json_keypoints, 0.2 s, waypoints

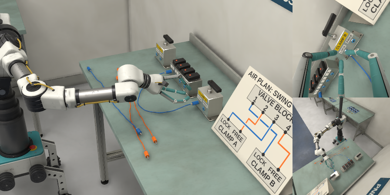R 738 -660 982, 88 0 -48, -48 0 -88, 28, tips 0 -20 199, 18 10 200, -17 10 200. Base. Camera 63 -1983 1947, 29 78 -56, 93 -36 -1
{"arm": {"points": [632.8, -660.7, 1039.2, 749.7, -660.1, 1002.9, 726.8, -660.1, 960.9], "thumb": [0.0, -20.3, 199.4], "index": [18.0, 10.4, 199.7], "middle": [-17.3, 9.8, 199.8]}, "base": [0.0, 0.0, 0.000]}

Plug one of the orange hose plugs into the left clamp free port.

{"arm": {"points": [630.3, -639.2, 1053.0, 738.6, -623.5, 998.3, 709.8, -627.5, 960.7], "thumb": [0.0, -20.2, 199.7], "index": [18.1, 10.4, 199.7], "middle": [-17.4, 9.8, 199.8]}, "base": [-0.3, 0.0, 0.000]}
